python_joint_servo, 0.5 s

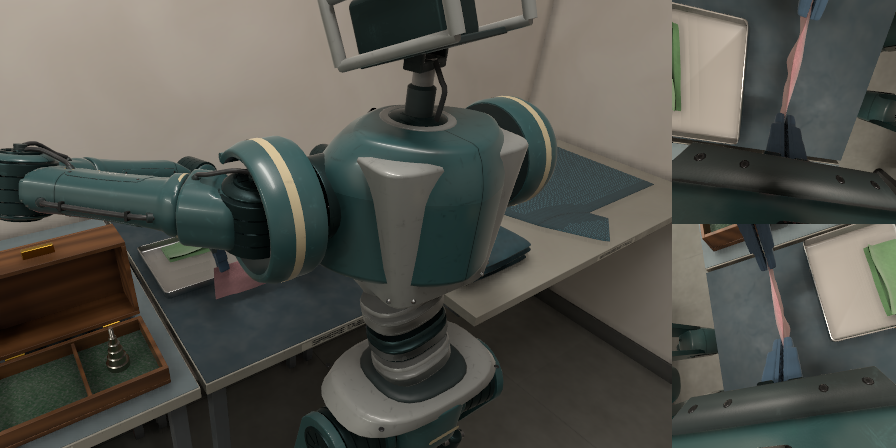R joints 67 31 -86 113 -106 59 -10, 367 35 113, 0 53 -85, 100 0 0, 2. L joints 93 53 -112 122 -95 63 -21, 366 167 111, 0 -17 -98, -100 0 0, 2. Torso joints 478. Base. Camera -458 453 718, 71 -48 -51, -54 -84 5
right.servo_j([1.168, 0.533, -1.506, 1.970, -1.852, 1.024, -0.173])
right.gripper.move(0.002)
left.servo_j([1.629, 0.925, -1.953, 2.137, -1.661, 1.106, -0.369])
left.gripper.move(0.002)
torso.move(0.478)
base.move(0.000, 0.000, 0.000)

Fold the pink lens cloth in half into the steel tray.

right.servo_j([1.171, 0.396, -1.498, 1.767, -1.818, 1.014, -0.249])
left.servo_j([1.606, 0.973, -1.950, 2.006, -1.610, 1.098, -0.560])
left.gripper.move(0.003)
